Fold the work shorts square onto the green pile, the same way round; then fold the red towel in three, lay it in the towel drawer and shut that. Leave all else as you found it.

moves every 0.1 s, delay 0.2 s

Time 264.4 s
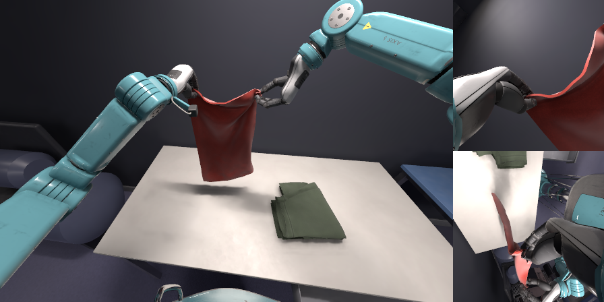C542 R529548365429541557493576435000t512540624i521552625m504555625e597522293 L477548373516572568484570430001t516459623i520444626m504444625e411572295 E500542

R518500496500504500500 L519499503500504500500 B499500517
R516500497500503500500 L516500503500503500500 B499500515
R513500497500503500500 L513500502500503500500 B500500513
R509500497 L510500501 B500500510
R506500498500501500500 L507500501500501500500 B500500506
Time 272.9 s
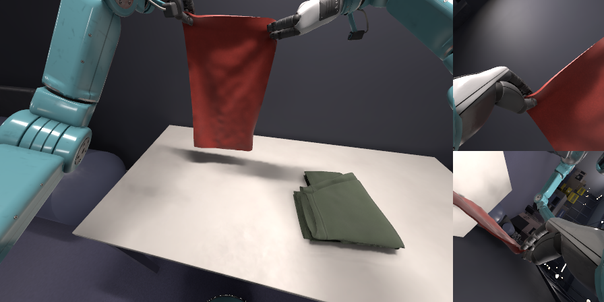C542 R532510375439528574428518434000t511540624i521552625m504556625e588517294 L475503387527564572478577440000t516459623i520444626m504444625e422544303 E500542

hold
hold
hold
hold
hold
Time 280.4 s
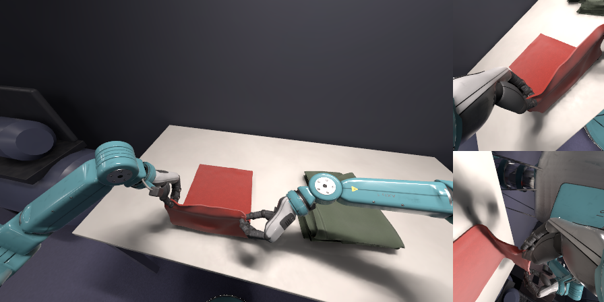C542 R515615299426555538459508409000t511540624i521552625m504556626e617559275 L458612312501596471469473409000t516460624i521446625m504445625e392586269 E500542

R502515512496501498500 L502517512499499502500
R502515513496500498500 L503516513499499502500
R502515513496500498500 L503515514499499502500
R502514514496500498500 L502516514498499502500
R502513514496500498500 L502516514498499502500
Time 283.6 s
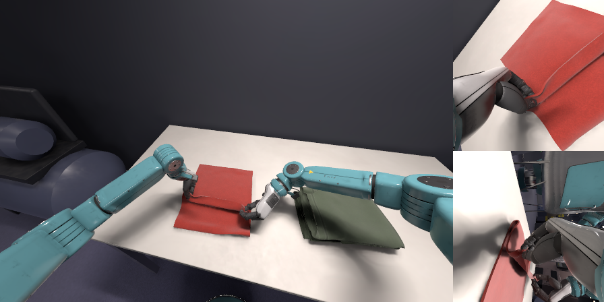C542 R517635314435573520458487410000t511540624i521552625m504556626e602568286 L462635332492592461480460411000t516460624i521446625m504445625e408590279 E500542

R496494479 L499492486
R496495478 L498492484
R496495477 L498493483
R497497482 L498495487
R498500491 L499499494
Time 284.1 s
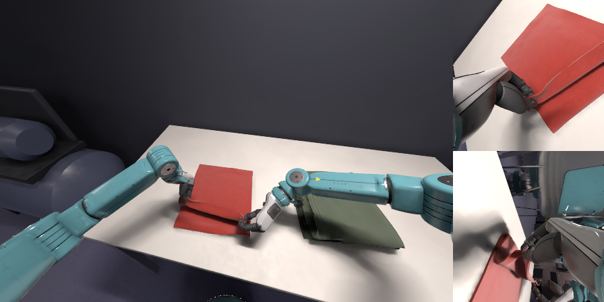C542 R515632303435573520458487410000t511540624i521552625m504556626e607565283 L461631324492592461480460410000t516460624i521446625m504445625e404590276 E500542

R501504503 L501504504
R502508513499499500500 L502510513
R503511519 L503513518
R504513522 L503515520
R504513521 L503515520
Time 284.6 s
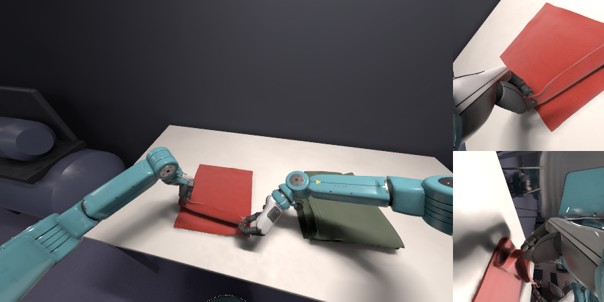C542 R515635305435573519459486410000t511540624i521552625m504556626e605567284 L461634327492591460480459411000t516460624i521446625m504445625e406591277 E500542

R503511519 L503513518
R503510517 L502511516
R503508515 L502510515
R502507512 L502509512
R502505509 L501506509
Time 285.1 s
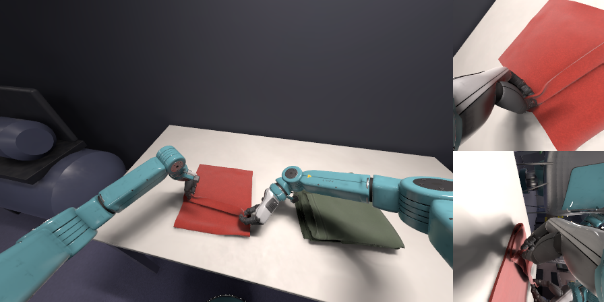C542 R517640315434573519459486410000t511540624i521552625m504556626e599570287 L463640336492591460480459411000t516460624i521446625m504445625e412591281 E500542

R501503505 L501503505
hold
hold
hold
R500497500501500500500 L499496498
R500493500502500501500 L499491496
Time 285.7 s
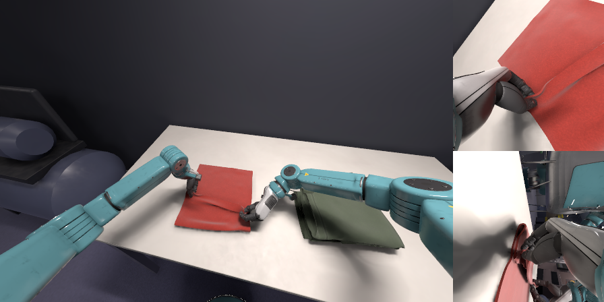C542 R518642317435573519459486410000t511540624i521552625m504556626e598571287 L463642339492592461480460411000t516460624i521445625m504445625e414591282 E500542

R500488499502500501500 L499485493
R500484498503500501500 L499481491
R500482496503500501500 L498478488
R500482495503500502500 L498477487
R500482495504500502500 L498478486
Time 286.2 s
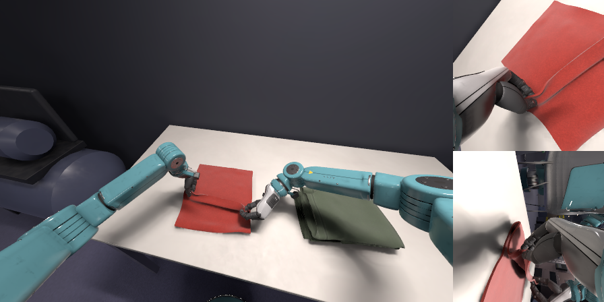C542 R518635316434571522459490409000t511540624i521552625m504556626e602568286 L462634335492592461480460411000t516460624i521446625m504445625e410590281 E500542

R499482494504500502500 L497479485499500499500
R499482491504500502500 L497479484498500498500
R498482488505500503500 L496479483498501497500
R498482486506500503500 L496479482499501497500
R498483484505500503500 L496480481499501497500
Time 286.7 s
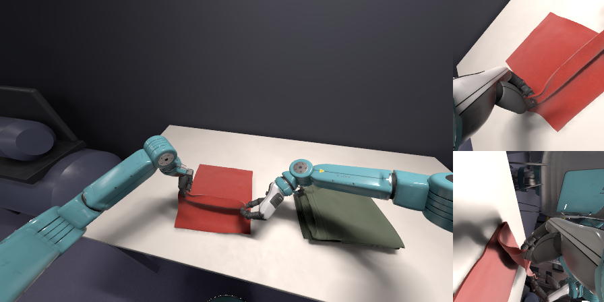C542 R517626312431567528459495409000t511540624i521552625m504556626e608563283 L461623327494591460479460411000t516460624i521446625m504445625e405588279 E500542

R498485482505500502500 L496482481498501497500
R497487481505500502500 L495484480498501497500e485494494
R497489480506500503500e511493491 L495486479498501496500e481491493
R497491479507500504500e511495489 L495488478499501496500e479488491
R497494476508500504500e511497487 L495490476499500496500e481491489
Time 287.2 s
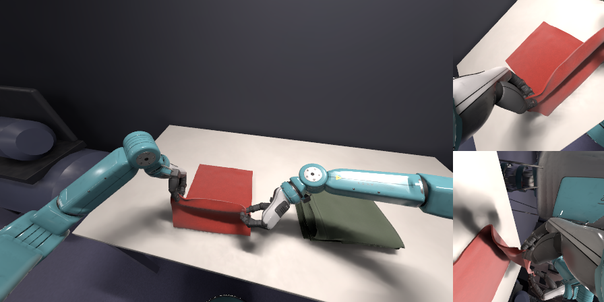C542 R516618303428561535459503409000t511540624i521552625m504556626e615559277 L459614316499591458475460412000t516460624i521446625m504445625e397585275 E500542

R496496474509500504500 L495492474498500496500
R496498474507500503500 L495496474498501497500
R496501476505499503500 L496500476499501498500
R497506479 L496506479
R497511481 L496511481
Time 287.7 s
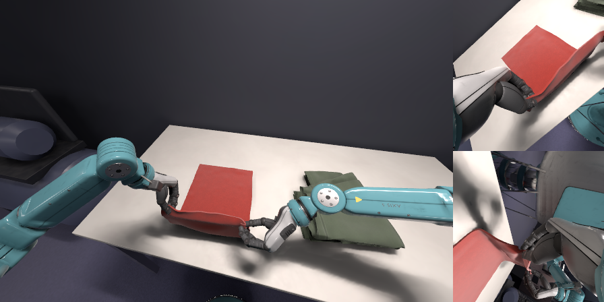C542 R514616291425551542458512410000t511540624i521552625m504556626e620558272 L457610303504590457471460413000t516460624i521446625m504445625e389583268 E500542

R497512485500500500500 L497512485499500500500
R498510489 L498511489
R499506495
hold
R500501500 L500500500
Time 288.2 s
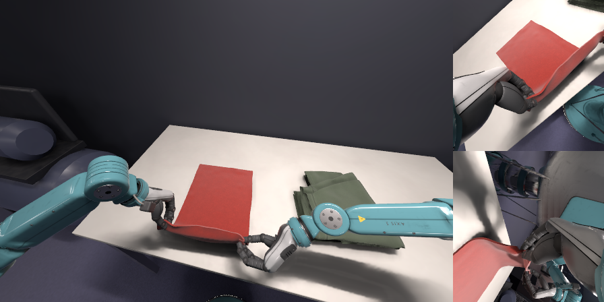C542 R512620284425550542458513410000t511540624i521552625m504556626e620561271 L455615296504590457471459413000t516460624i521446625m504445625e385584262 E500542

hold
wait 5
R501499504 L501500504
R501499508499500499500 L502500509
R502500513497500499500 L502501514500500501500
R502500516496500499500 L503501517501500502500
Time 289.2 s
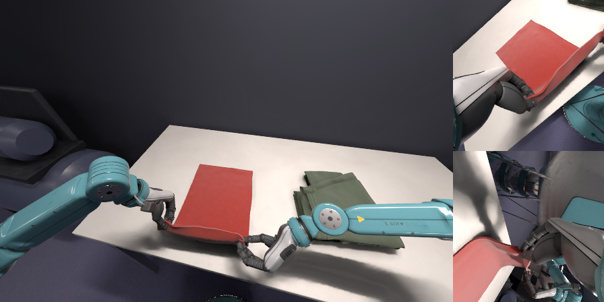C542 R513621286425551542458512410000t511540624i521552625m504556626e619561271 L456615298504590456471459413000t516460624i521446625m504445625e386584263 E500542

R503500518496500498500 L504501519501499502500
R504500519496500498500 L505501521501499502500
R504500520496500498500 L504502522
R503501520495500498500 L504504521501500502500
R503503520495500498500 L504506521501500502500
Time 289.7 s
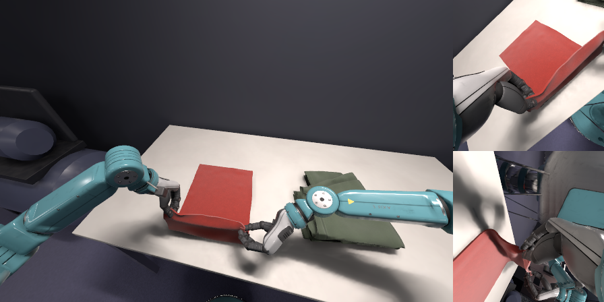C542 R514621295426556537459507409000t511540624i521552625m504556626e617561274 L457616308501590457473459413000t516460624i521446625m504445625e392585270 E500542

R502505519495500498500 L504507521501499502500
R503506518495501497500 L504508520501499502500
R503507518495501497500 L504509519501500503500
R503507518496500498500 L503510519
R502508517496500498500 L504511519501499502500
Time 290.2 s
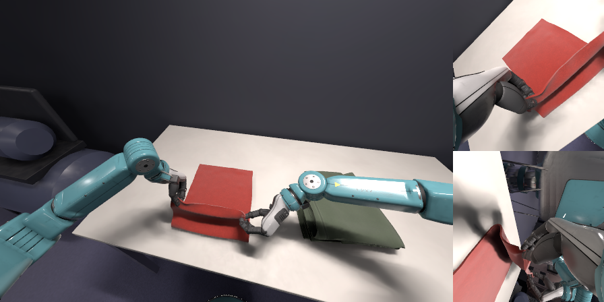C542 R516623304429563532459500409000t511540624i521552625m504556626e613562278 L459620319498591458476459412000t516460624i521446625m504445625e398586275 E500542

R503510516496500498500 L503513518501499502500
R503511515495500498500 L503514517501499502500
R503512515495500497500 L503515516501500502500
R502513515496501497500 L503515516501500502500
R502514514496501498500 L503516515
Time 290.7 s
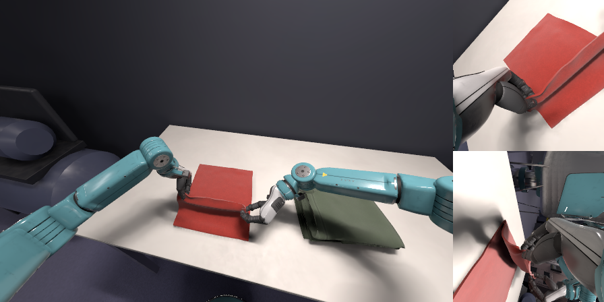C542 R517629312431567526459494409000t511540624i521552625m504556626e607565283 L461627328495591459478459412000t516460624i521446625m504445625e404587279 E500542

R502514513496500498500 L502516514501499501500
R502513512497500498500 L502517512501499502500
R501514511497500498500 L502518512
R501515510497500499500 L502518511501500501500
R501514510497500499500 L501517509501500501500
